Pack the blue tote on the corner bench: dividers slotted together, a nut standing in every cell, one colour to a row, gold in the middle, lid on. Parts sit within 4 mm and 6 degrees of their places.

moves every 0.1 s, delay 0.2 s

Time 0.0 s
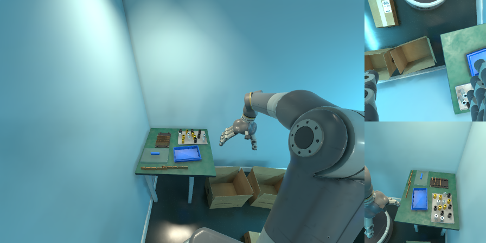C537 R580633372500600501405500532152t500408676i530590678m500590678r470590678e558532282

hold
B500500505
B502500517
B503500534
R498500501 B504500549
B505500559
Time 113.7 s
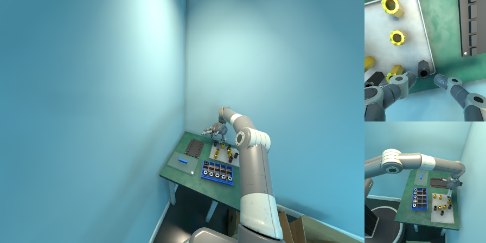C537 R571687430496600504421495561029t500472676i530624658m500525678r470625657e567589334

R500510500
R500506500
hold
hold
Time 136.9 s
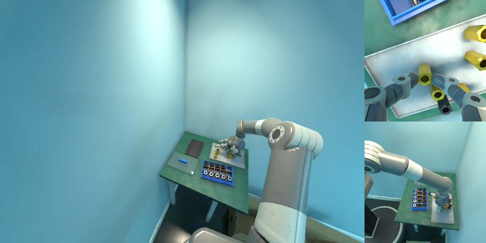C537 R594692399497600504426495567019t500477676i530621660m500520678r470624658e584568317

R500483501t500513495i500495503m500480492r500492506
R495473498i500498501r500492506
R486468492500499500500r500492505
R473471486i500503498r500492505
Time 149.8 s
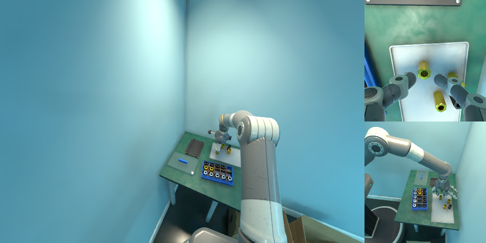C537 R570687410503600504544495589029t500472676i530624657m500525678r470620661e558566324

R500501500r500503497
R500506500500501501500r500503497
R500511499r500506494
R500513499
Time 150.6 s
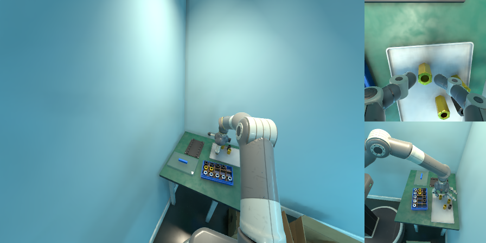C537 R570692410503600505545495589029t500472676i530624657m500525678r470619662e558568326

hold
Rt500504500m500495500
hold
Rt500504500m500494500
Rt500504500m500494500
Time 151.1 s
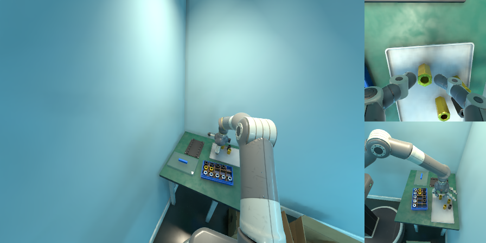C537 R570693410503600505545494589028t500473676i530624657m500524678r470619662e558568326

R500498500t500501500m500498499
R500489500t500505498i500497502m500491496r500504496
R500478498500501500500t500510496i500493506m500484493r500501500
R498469491500505500500t500513495i500492506m500481492r500496503
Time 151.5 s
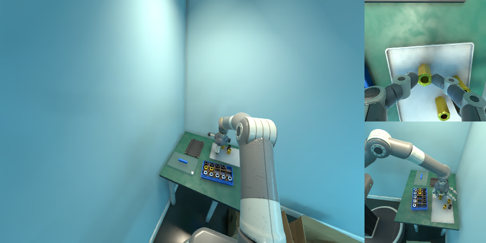C537 R570692410503600505545494589021t500476676i530624657m500520679r470619662e558568326

R496468480500509500500t500511497i500492506m500486495r500494504
R500501500500500500500t500497503i500506495m500508505r500507494
Rt500498503m500506506
Rt500500502m500504504
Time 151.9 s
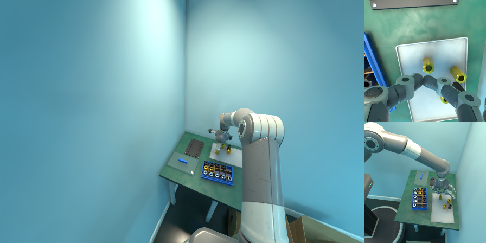C537 R569681405503600505552494585000t500485673i530616664m500505672r470615665e556559319

Rt500503501m500498501
Rm500496500
Rt500499500m500503500
R501505503500498500500t500490500m500514500
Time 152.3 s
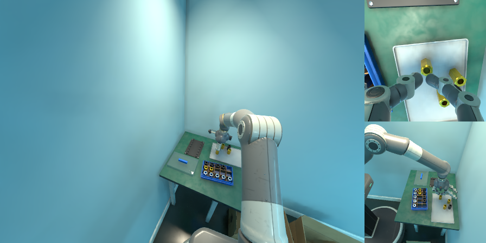C537 R570684408503600505548494587002t500484675i530624657m500510678r470624658e557563323

R502508504500497499500t500487500m500517500
R501508503500498499500
R500505501
R500500500500499500500
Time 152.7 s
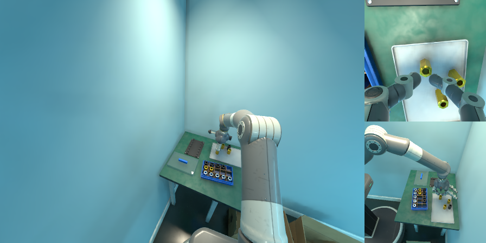C537 R570686409503600505546494588017t500478676i530624657m500520678r470624657e558565323

hold
hold
R500505500500501500500
R500511501500502500500
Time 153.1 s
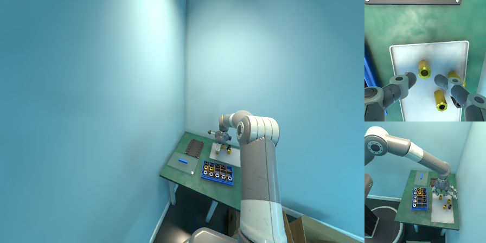C537 R570687409504600505545494589029t500473676i530624657m500526678r470624657e558565324

R500513502500502501500
R500512501
R501507500
R500502500
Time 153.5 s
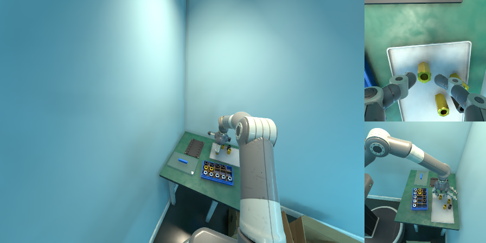C537 R570691410503600504547495588030t500473676i530624657m500526678r470624657e558568325

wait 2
Rt500501500m500499500
Rt500505500m500496500
hold
Rt500505500m500496500
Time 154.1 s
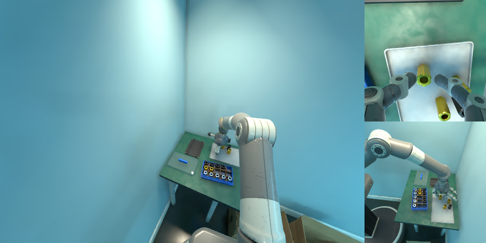C537 R570693410503600505547494588029t500473676i530624657m500525678r470624657e558569326

Rt500499500m500496500
Rm500496500
Rt500504499i500499501m500495499
Rt500511497i500493506m500489496r500496503
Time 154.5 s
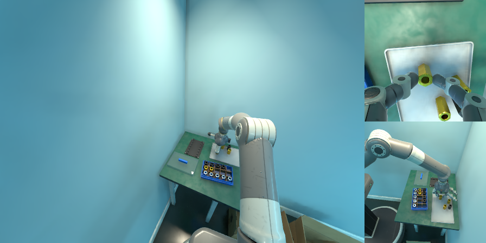C537 R570693410503600505547494588022t500476676i530624657m500521678r470624657e558569326

Rt500516495m500483493r500493506
R499492500i500492506r500493506
R499482500t500514495i500492506m500481492r500492506
R497472493500503500500i500492506r500492506
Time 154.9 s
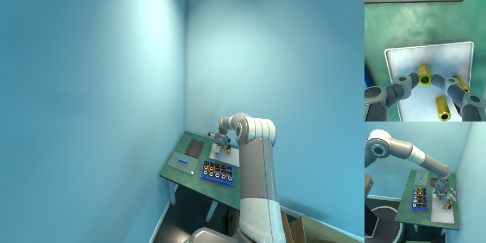C537 R570693410503600505547495588018t500478676i530619662m500520678r470620661e558569326

R496467483500507500500i500492505r500492506
R493470468500512500500i500492505r500492505
R491478453500517500500i500492505r500493504
R488486447499519500500i500492505
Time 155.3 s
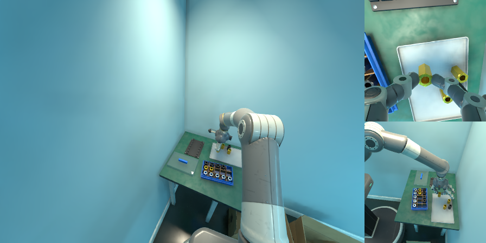C537 R568680405503600505554494584018t500478676i530609669m500520678r470611668e556561320

R487492449499518500500i500492504r500494503
R488498454499516500500i500495502r500494503
R491502459499514500500i500497501r500494503
R492505466499512500500i500496501r500495502
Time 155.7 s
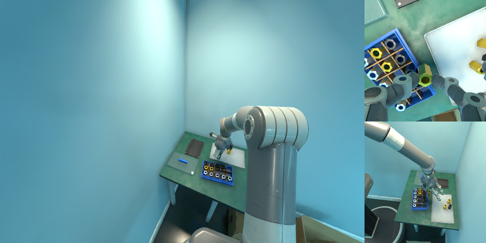C537 R563675383504600505575494566018t500478676i530599675m500520678r470602673e550545305

R493507472499510500500r500495502
R495509480499507500500
R497509487499505500500
R498506493499503500500
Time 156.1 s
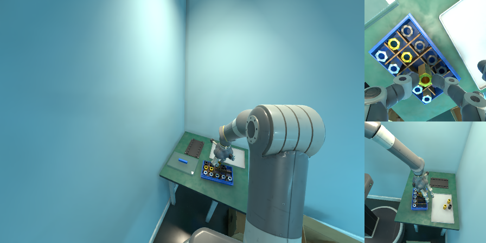C537 R560678369505600503585494552018t500478676i530594676m500520678r470596676e547539297

hold
hold
hold
R500508500500504500500
R500517500500507499500
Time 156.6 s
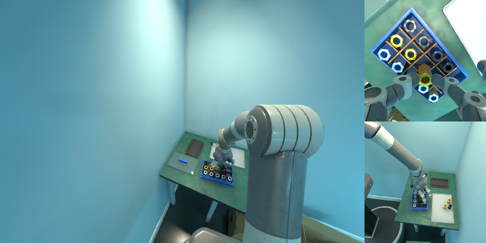C537 R559680366505600502587494549018t500478676i530594676m500520678r470595676e546539297

R500521500500505499500
R500521500
R500517499
R500512500
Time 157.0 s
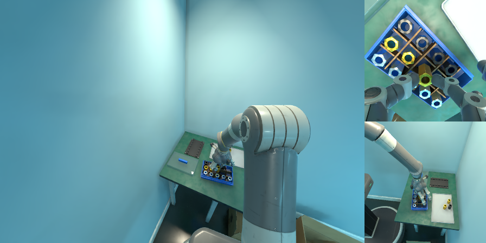C537 R559686366506600502590494543018t500478676i530594676m500520678r470595676e545542301

R500505500
hold
hold
R500500500t500507498m500490497
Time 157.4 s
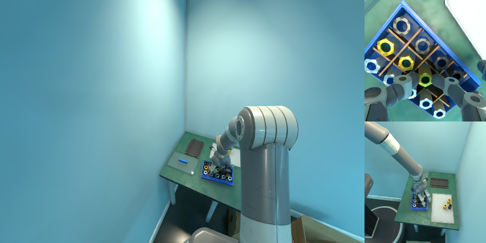C537 R559692366506600502590493543018t500478676i530594676m500520678r470595676e545545305

Rt500501500m500499500
Rt500498500m500501500
Rt500497500m500502500
Rt500496500m500503499
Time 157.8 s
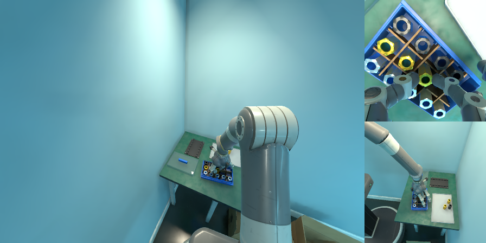C537 R559692366506600502590493543019t500478676i530594676m500521678r470595676e545545305

R500500500t500496500i500502499r500502499
Rt500496500i500504498r500504498
hold
R501494501500502500500
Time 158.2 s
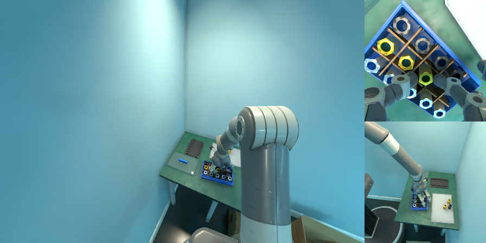C537 R559692366506600502590493543025t500475676i530594676m500524678r470595676e545545305

R502484502500503500500t500498500
R507479509500510500500t500499500i500511494r500512493
R516481521500520500500t500501500i500515492r500516491
R523486530500526500500t500501500i500519488r500516490
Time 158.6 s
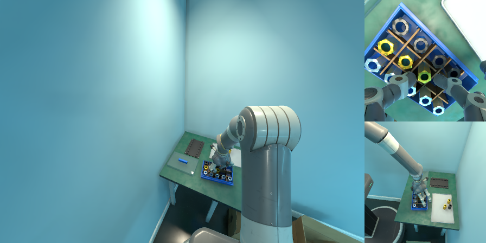C537 R559689366506600502591493541029t500472676i530597674m500525678r470598674e545543303

R526491533500528500500i500512492r500513491
R526494533500529500500i500510493r500511492
R526497535500529500500i500507495r500508494
R527499536500528500500i500506496
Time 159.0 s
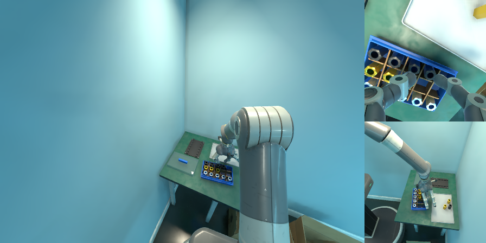C537 R568682378507600500600493505029t500472676i530616663m500525678r470616664e544547307

R529500535501528500500
R528501534501528500500i500501499r500500499
R526503532501527500500
R523506529501525500500i500502498r500503498
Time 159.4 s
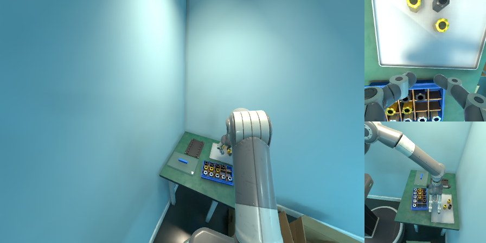C537 R581681394505600496592494461029t500472676i530624657m500525678r470624658e546558319

R520508524501522500500
R516509519501517500500r500504496
R510510513501512500500r500501499
R506508507501507500500
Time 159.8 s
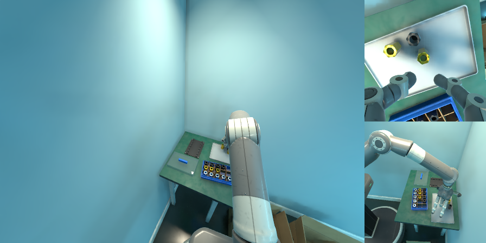C537 R591683407503600495570494429029t500472676i530622659m500525678r470623658e550572329

R503503503501503499500
hold
hold
hold
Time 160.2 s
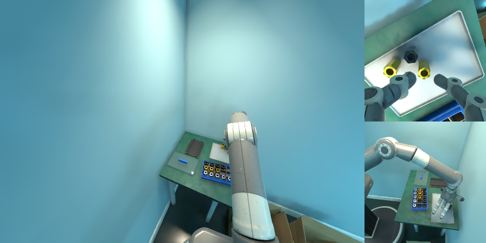C537 R594686411503600495560494420029t500472676i530622659m500525678r470625657e552578332

R500507499500502501500
R500514499500504501500
R500516499
R500512500
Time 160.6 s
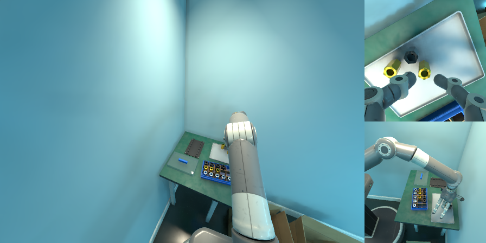C537 R594687411503600495559494419029t500472676i530622659m500525678r470624657e552579333

hold
R501501500
R500500499
hold
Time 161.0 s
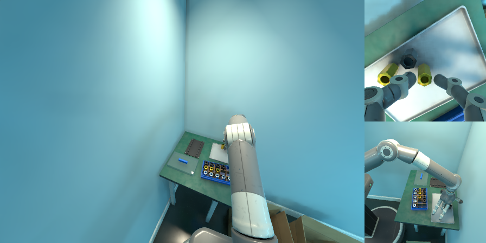C537 R594692411502600495557495418029t500472676i530622659m500525678r470624657e552581334

Rt500504500i500502498m500497500
Rt500505500m500496500
hold
Rt500499500i500503497m500496500
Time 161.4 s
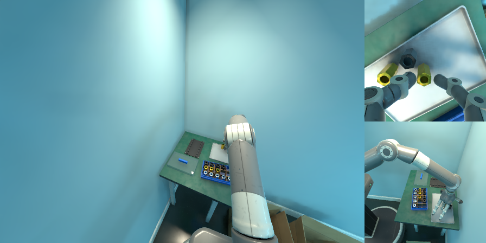C537 R594693411502600495557495418027t500473676i530622659m500524678r470624657e552581334

Rt500499500m500496500
Rt500503499i500503497m500496499
Rt500510497i500499500m500491496r500494505
Rt500515495i500496503m500484493r500493506
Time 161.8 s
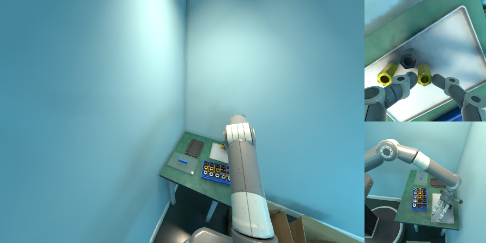C537 R594693411502600495557495418022t500475676i530621660m500520678r470624657e552581334

R500498500t500514495i500494505m500483493r500492506
R500490500t500514495i500495504m500482493r500492506
R499480499i500496503r500492506
R497472494i500496502r500492505
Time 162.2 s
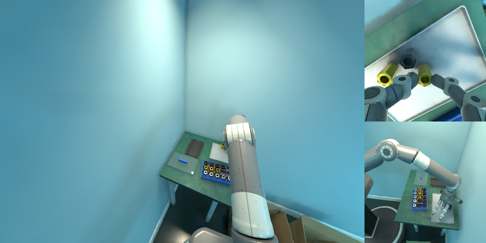C537 R594692411502600495557495418018t500478675i530614666m500519677r470618662e552581333

R494469486500501500500i500497502r500492505
R485473472500502500500i500498501r500492505
R477480460500503500500i500495503r500492505e482457472
R474487452499503500500i500496503r500492505e482458468
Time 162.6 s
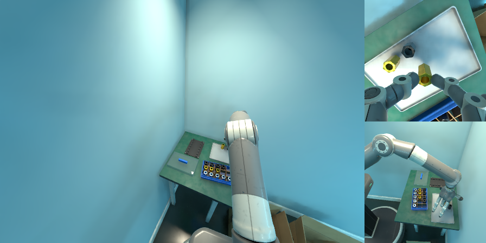C537 R593682408502600496557495418018t500478675i530608670m500519677r470608669e550573329

R474492451499503500500i500496502r500493503
R476496454499503500500
R477499458499502500500i500501499r500497501
R480502464498502500500i500498501r500498501
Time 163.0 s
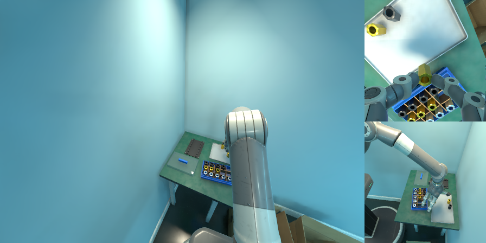C537 R582675388502600496553496415018t500478675i530605672m500519677r470599675e542554315

R484504469498502500500i500496502
R486506474
R488507479499501500500
R492507485i500497501
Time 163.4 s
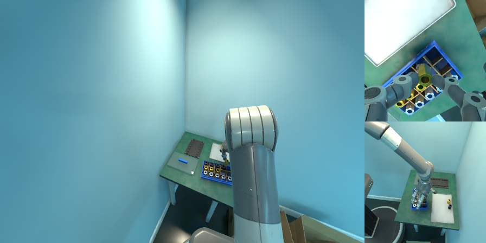C537 R574676372502600496550495414018t500478675i530602673m500519677r470595676e537545305

R495507490500501500500
R497504494i500497501
R499501498i500497501
hold
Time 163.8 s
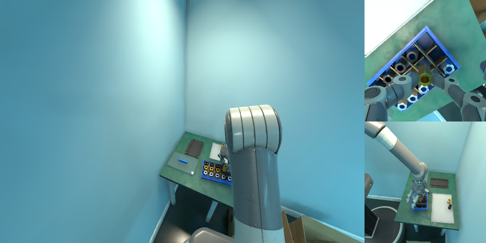C537 R569679365502600495549495413018t500478675i530598675m500519677r470595676e535543302

hold
R500508500498500500500
R499517500497500500500
R499522500
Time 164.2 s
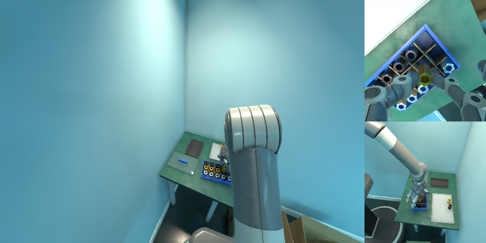C537 R569680364502600495549495413018t500478675i530595676m500519677r470595676e535543302

R499521500
R500516499
R500512500
R500506500
